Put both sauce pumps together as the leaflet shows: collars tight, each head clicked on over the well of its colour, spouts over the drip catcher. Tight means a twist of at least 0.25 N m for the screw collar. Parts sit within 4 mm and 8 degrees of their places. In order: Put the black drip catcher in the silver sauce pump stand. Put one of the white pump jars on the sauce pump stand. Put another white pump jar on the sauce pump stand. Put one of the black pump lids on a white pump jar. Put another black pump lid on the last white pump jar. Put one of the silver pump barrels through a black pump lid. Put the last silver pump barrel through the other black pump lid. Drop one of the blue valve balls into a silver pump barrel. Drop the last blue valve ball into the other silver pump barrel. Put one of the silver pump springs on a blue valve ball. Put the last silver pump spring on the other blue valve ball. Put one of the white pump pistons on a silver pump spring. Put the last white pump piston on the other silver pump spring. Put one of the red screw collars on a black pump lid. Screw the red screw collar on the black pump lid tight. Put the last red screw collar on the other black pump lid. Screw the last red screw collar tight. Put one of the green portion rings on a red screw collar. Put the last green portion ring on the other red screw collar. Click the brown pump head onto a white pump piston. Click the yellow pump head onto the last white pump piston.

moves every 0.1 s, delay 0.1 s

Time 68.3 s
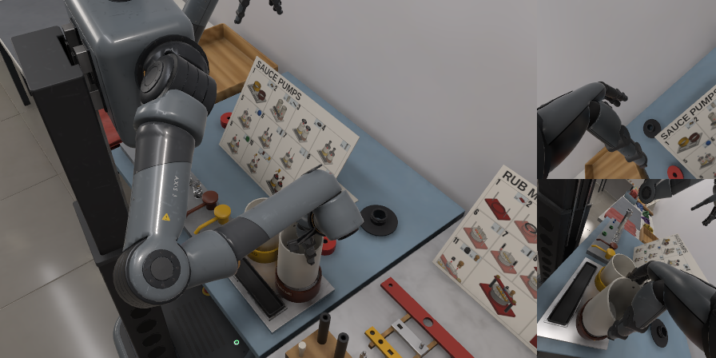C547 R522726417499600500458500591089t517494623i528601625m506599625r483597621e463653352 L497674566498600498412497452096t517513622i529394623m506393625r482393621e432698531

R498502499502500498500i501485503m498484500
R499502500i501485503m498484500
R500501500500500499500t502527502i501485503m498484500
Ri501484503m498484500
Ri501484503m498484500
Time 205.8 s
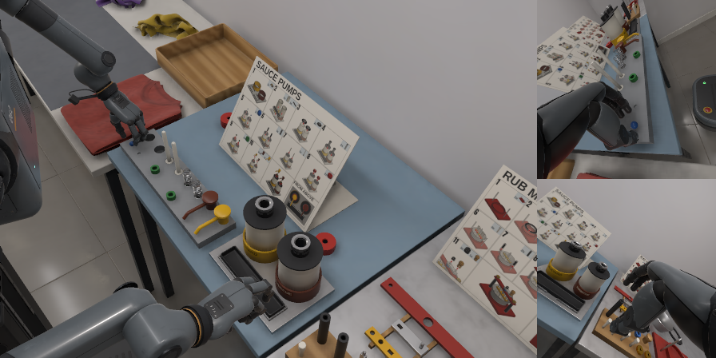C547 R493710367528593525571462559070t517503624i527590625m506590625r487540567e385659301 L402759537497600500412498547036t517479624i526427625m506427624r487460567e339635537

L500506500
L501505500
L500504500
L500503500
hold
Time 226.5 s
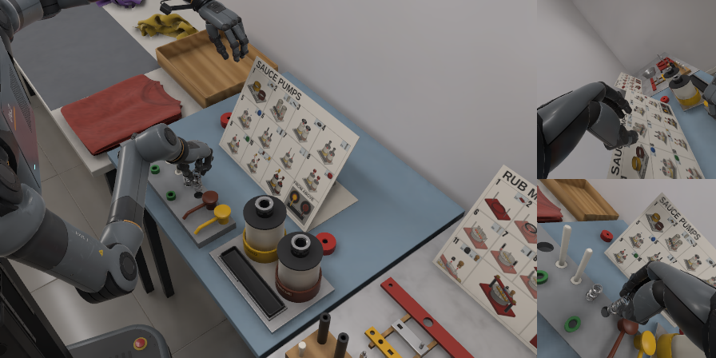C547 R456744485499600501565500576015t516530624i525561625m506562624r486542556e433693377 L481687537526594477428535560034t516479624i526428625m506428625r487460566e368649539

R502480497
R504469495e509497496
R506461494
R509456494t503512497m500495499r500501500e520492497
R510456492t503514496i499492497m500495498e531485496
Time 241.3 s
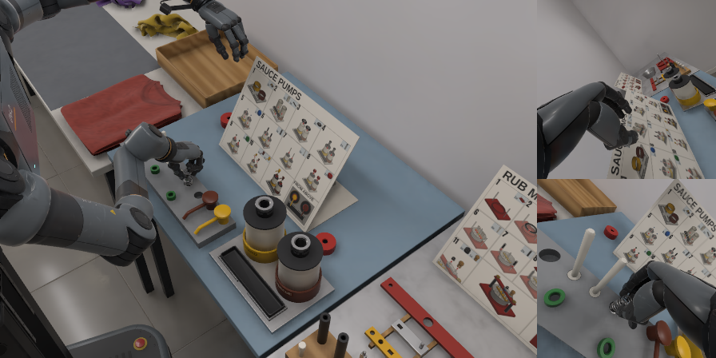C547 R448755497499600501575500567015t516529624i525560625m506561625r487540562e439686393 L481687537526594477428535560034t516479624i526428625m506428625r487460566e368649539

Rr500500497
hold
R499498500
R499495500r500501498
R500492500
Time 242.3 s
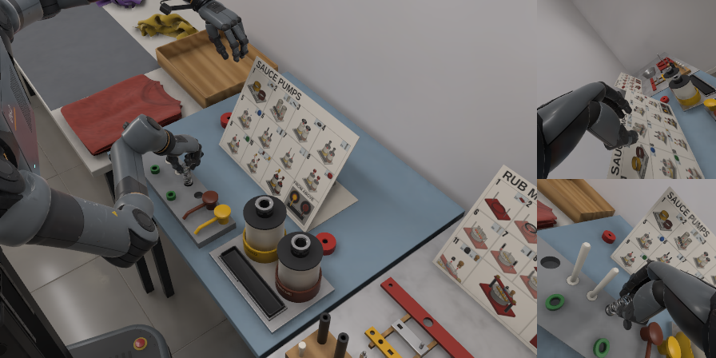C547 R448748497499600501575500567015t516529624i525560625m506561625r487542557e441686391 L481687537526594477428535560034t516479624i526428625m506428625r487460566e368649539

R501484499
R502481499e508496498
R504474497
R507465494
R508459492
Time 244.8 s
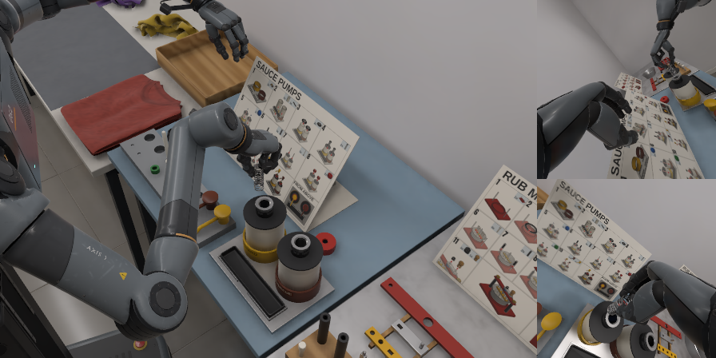C547 R499704450499600501582500557014t516529624i525560625m506560624r486543557e459674350 L481687537526594477428535560034t516479624i526428625m506428625r487460566e368649539

R504507495
R503507494
R503507494
R503507494
R502507495
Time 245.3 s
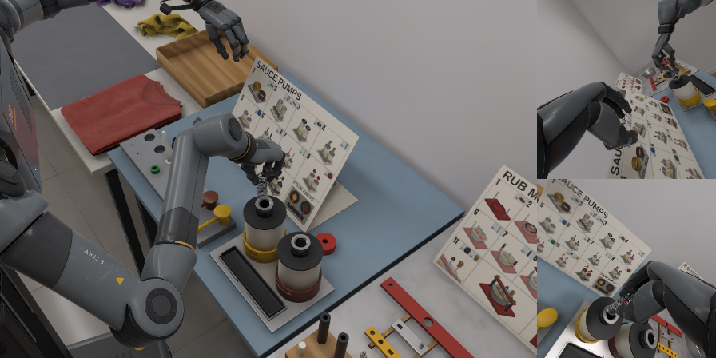C547 R501708448499600501582500557014t516529624i525560625m506560624r486543557e458675347 L481687537526594477428535560034t516479624i526428625m506428625r487460566e368649539

R502506495
R502504496e500497496
R501502497
hold
hold
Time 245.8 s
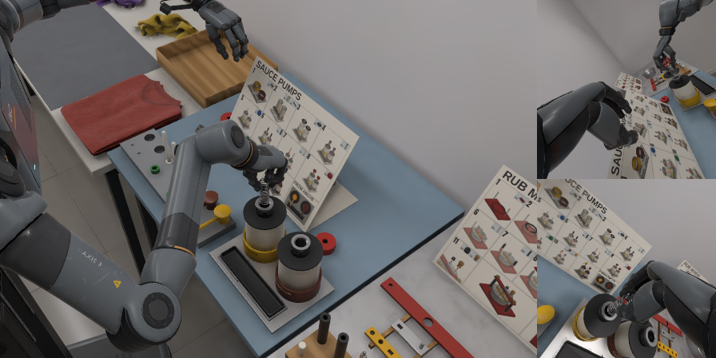C547 R502710446499600501582500557014t516529624i525560625m506560624r486543557e458674345 L481687537526594477428535560034t516479624i526428625m506428625r487460566e368649539

hold
R500501500
R500502500
R500504500
R500505501
R499505500
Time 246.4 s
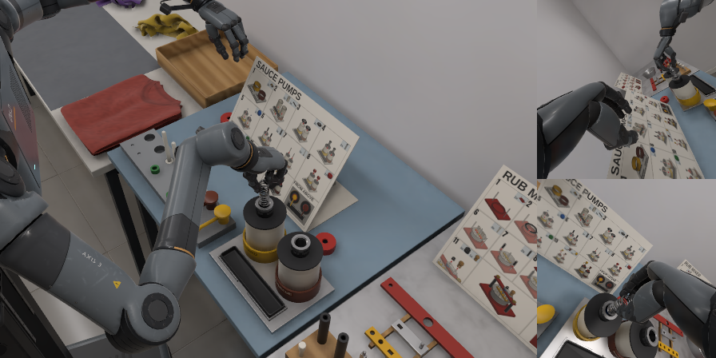C547 R502712446499600501582500557014t516529624i525560625m506560624r486543557e457675346 L481687537526594477428535560034t516479624i526428625m506428625r487460566e368649539

R499504500
R500504500
R500505500
R500507500
R500509500
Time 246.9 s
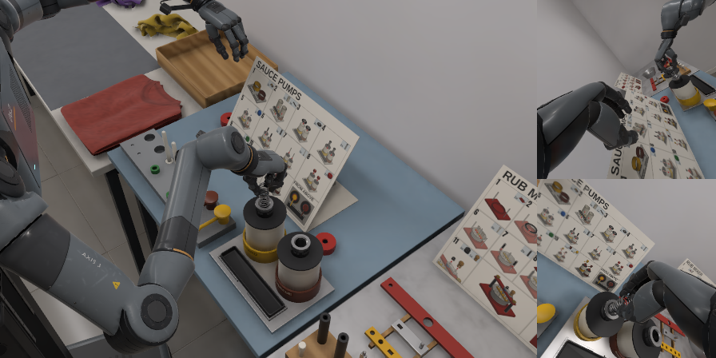C547 R502715446499600501582500557014t516529624i525560625m506560624r486543557e456675346 L481687537526594477428535560034t516479624i526428625m506428625r487460566e368649539

R500511500
R500513500
R500513500
R500511499m500495499
R500509499
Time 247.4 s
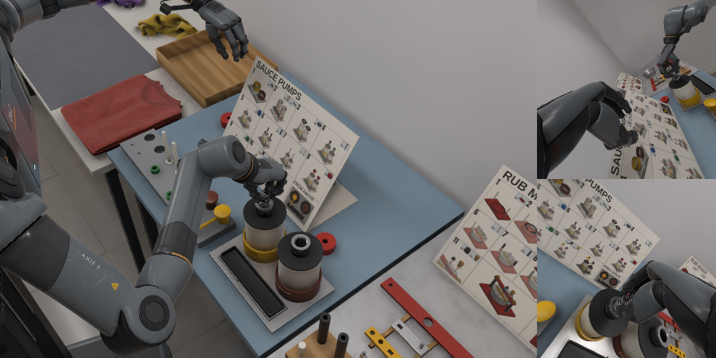C547 R502720446499600501582500557014t516529624i525560625m506560624r486543557e455677346 L481687537526594477428535560034t516479624i526428625m506428625r487460566e368649539

R500506500
R500503500
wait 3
Rt501508498i500496499m500497499
Rt500499500i500499500m500499500
Ri500501500m500501500
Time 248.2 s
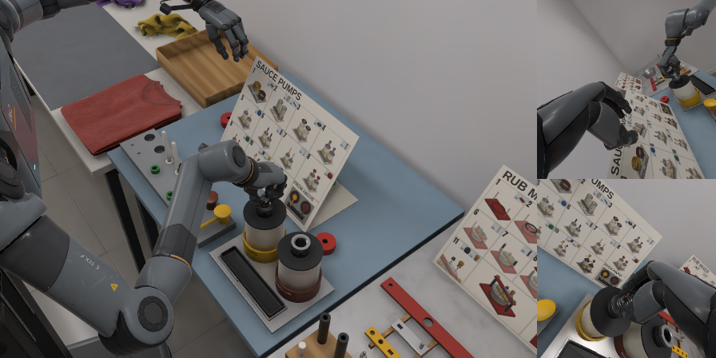C547 R502723446499600501582500557015t516529624i525561625m506561625r486543557e454678346 L481687537526594477428535560034t516479624i526428625m506428625r487460566e368649539

Rt500499500i500502500m500502500
Rt500499500i500502500m500503500
Rt500498500i500503500m500503500
Rt501493499i501509499m500509499r500499504
Rt501492499i501510499m500510499r500499505
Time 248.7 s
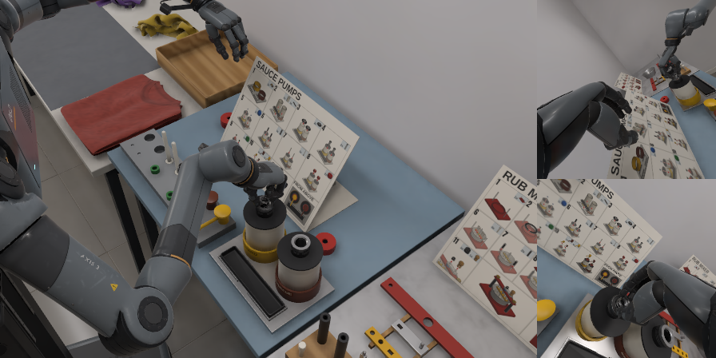C547 R502723446499600501582500557020t516527624i525563625m506564625r486543557e454678346 L481687537526594477428535560034t516479624i526428625m506428625r487460566e368649539

Rt501495500r500499505
Rr500499505
Rr500499504
Rt500501500r500499504
Rr500499502
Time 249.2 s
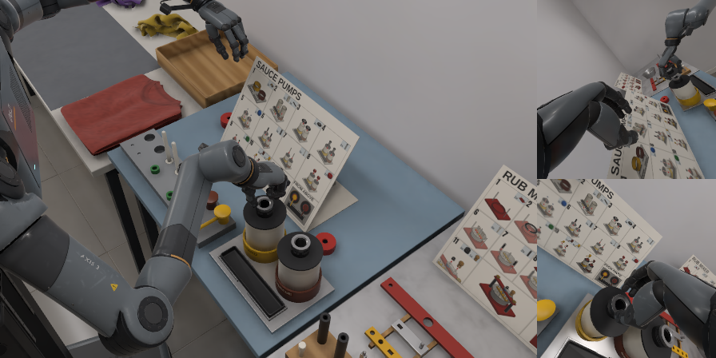C547 R502723446499600501582500557037t517520624i526573624m506573624r487541565e454678346 L481687537526594477428535560034t516479624i526428625m506428625r487460566e368649539

hold
hold
R499497500
R499493500
R499487500
R499483501
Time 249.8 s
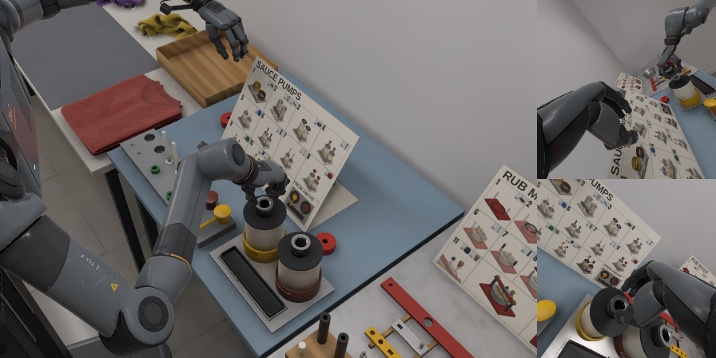C547 R502720446499600501582500557036t517520624i526573624m506573624r487540566e455677346 L481687537526594477428535560034t516479624i526428625m506428625r487460566e368649539

R499482502
R498483503
R492484507500498500500e507495504
R485485514500497500500
R477491522500494500500
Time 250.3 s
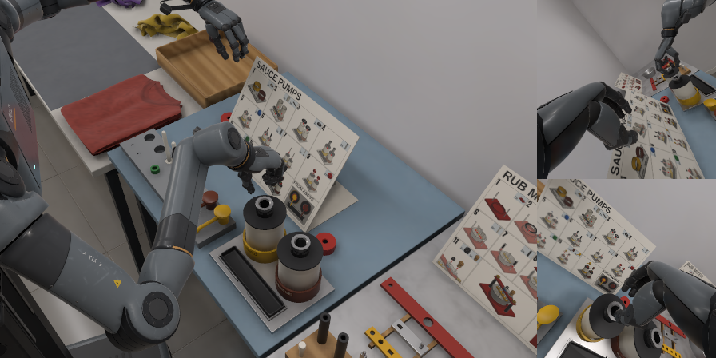C547 R498711449500600502581499559036t517520624i526573624m506573624r487540566e458675348 L481687537526594477428535560034t516479624i526428625m506428625r487460566e368649539

R470498529500492500500
R467501532500492500500
R467502532500492500500
R467503533500491500500
R467503533500491500500e501502526
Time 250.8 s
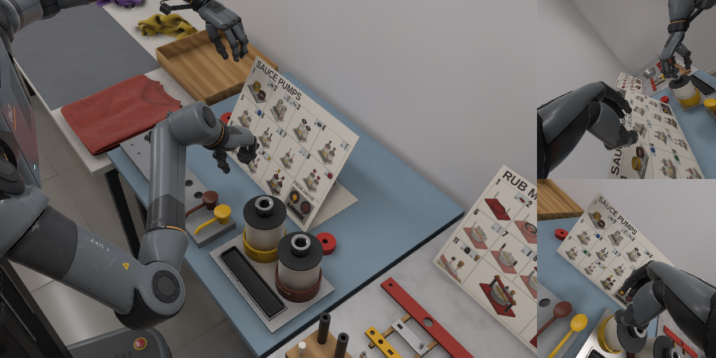C547 R481711466499600501571500570036t517520624i526573624m506573624r487540566e457678360 L481687537526594477428535560034t516479624i526428625m506428625r487460566e368649539

R467502533500493500500
R467503532500495501500
R465504532501497501500
R465505532
R466504532
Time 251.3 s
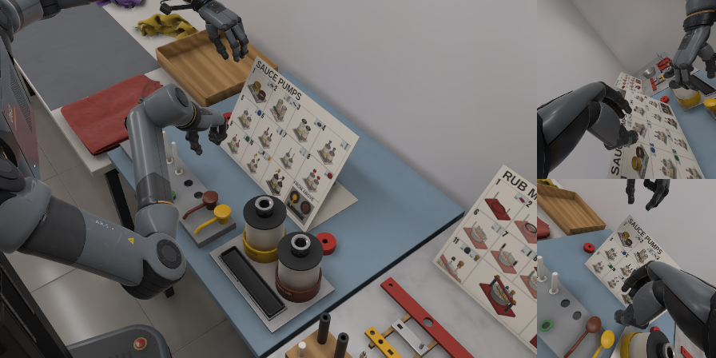C547 R463713483499600501565500576036t517520624i526573624m506573624r487540566e455681376 L481687537526594477428535560034t516479624i526428625m506428625r487460566e368649539

R467504531e491500533
R467505531
R468506532
R468509531
R470512528e489493529
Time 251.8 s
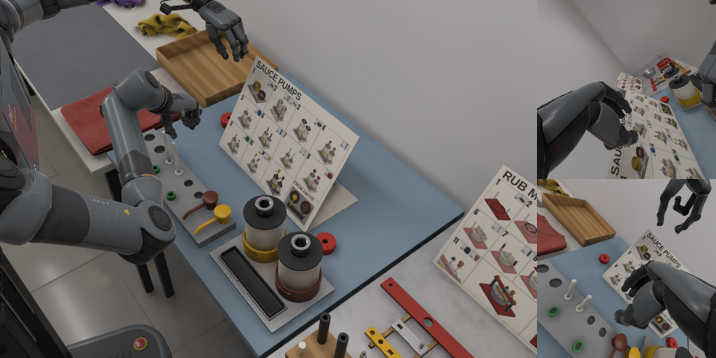C547 R446717500498600501565500576036t517520624i526573624m506573624r487540566e447680394 L481687537526594477428535560034t516479624i526428625m506428625r487460566e368649539

R479513520e500488521
R489514512e505487514
R496516505500500500500e507490507
R499517502e508491505
R500517501e508491504
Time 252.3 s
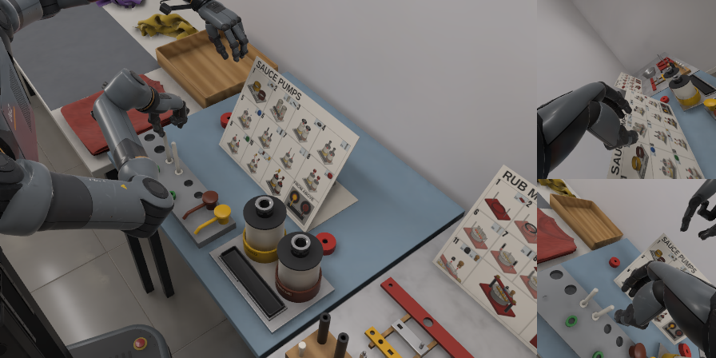C547 R439725507499600501565500576036t517520624i526573624m506573624r487540566e449675401 L481687537526594477428535560034t516479624i526428625m506428625r487460566e368649539

R500516502e507490504
R500514502e505492504
R500510501
R500505500e502497501
hold
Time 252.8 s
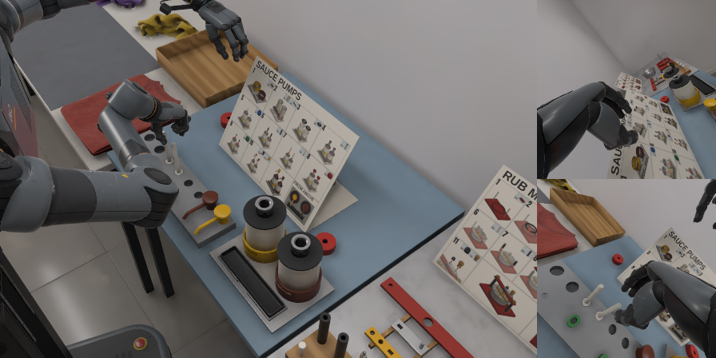C547 R439731508499600501565500576036t517520624i526573624m506573624r487540566e451672403 L481687537526594477428535560034t516479624i526428625m506428625r487460566e368649539

hold
hold
R500502500
R500505500e503496502
R500509500
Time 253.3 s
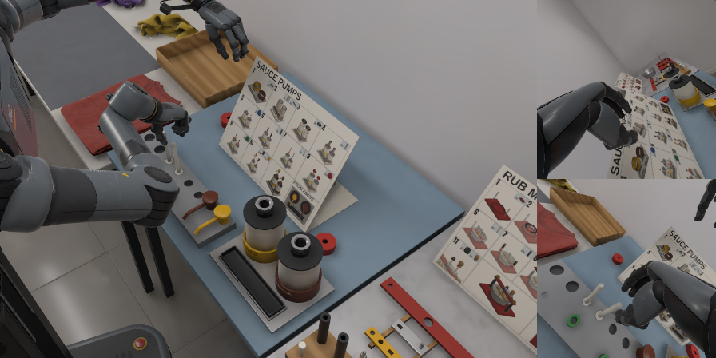C547 R439732508499600501565500576036t517520624i526573624m506573624r487540566e452670403 L481687537526594477428535560034t516479624i526428625m506428625r487460566e368649539

R501511500e502495503
R500513499e502495503
R500512499e502495503
R500512499
R500512500e500497503
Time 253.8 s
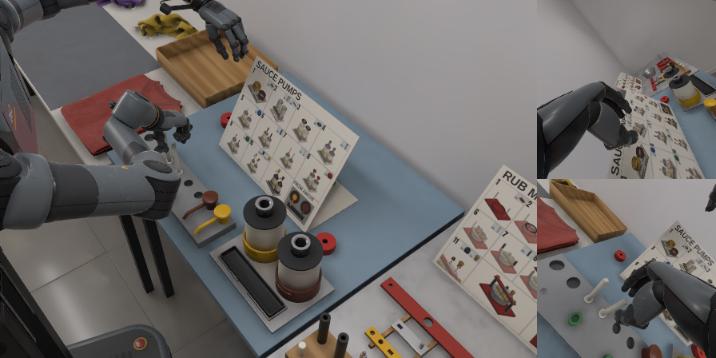C547 R440739508499600501565500576036t517520624i526573624m506573624r487540566e452669405 L481687537526594477428535560034t516479624i526428625m506428625r487460566e368649539

R500510500
R500506500
R501504499
hold
hold
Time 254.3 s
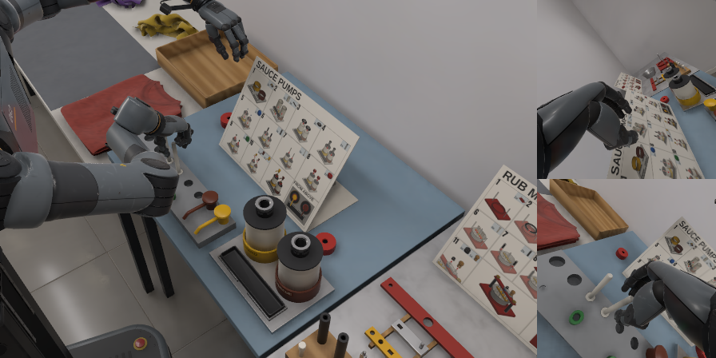C547 R440742508499600501565500576036t517520624i526573624m506573624r487540566e452668406 L481687537526594477428535560034t516479624i526428625m506428625r487460566e368649539

hold
Rt500503500i500498500m500498500
Rt500505500i500496500m500495500
hold
Rt500504500i500496500m500495500
Rt500504500i500496500m500495500
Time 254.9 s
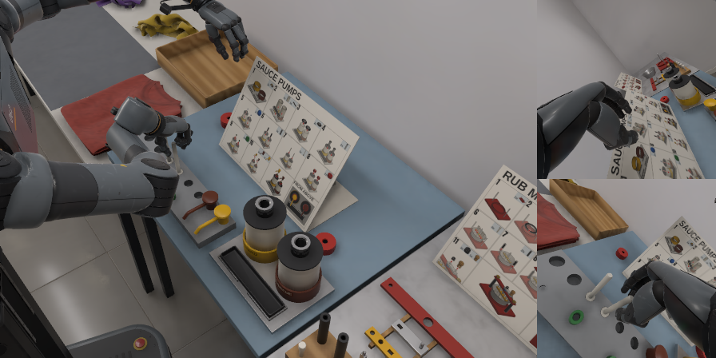C547 R440742507499600501565500576028t517525624i526569624m506569624r487540566e452668406 L481687537526594477428535560034t516479624i526428625m506428625r487460566e368649539

Rt500504500i500496500m500495500
Rt500504500i500496500m500495500
Rt500504500i500496500m500495500
Rt500504500i500496500m500495500
Rt500504500i500496500m500495500
